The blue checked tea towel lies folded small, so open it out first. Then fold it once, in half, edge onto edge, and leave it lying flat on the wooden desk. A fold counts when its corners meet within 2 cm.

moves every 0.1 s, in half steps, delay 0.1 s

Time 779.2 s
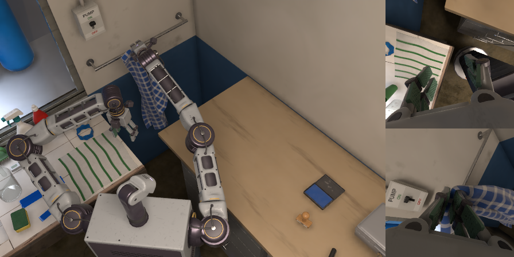C551 R411791606463537585537590477011e483804476 L401830508500600500595500469074e311798470

hold
hold
hold
hold
hold
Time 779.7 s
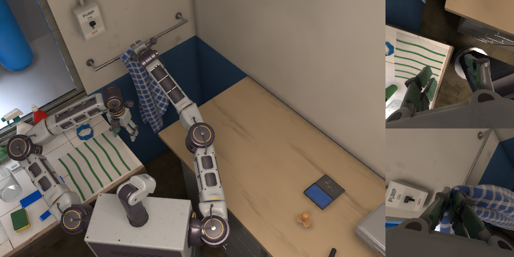C551 R411791606463537585537590477011e483804476 L401830508500600500595500469074e311798470

hold
hold
hold
hold
hold
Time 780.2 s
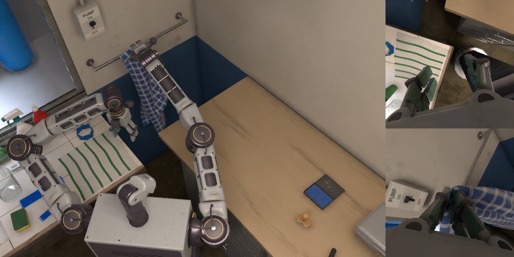C551 R411791606463537585537590477011e483804476 L401830508500600500595500469074e311798470

hold
hold
hold
hold
hold
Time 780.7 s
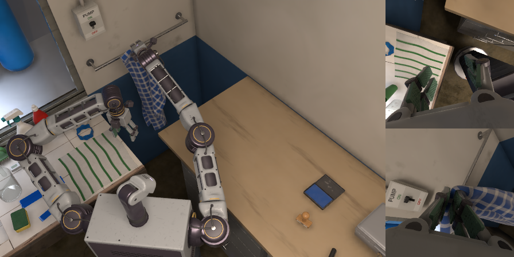C551 R411791606463537585537590477011e483804476 L401830508500600500595500469074e311798470

hold
hold
hold
hold
hold
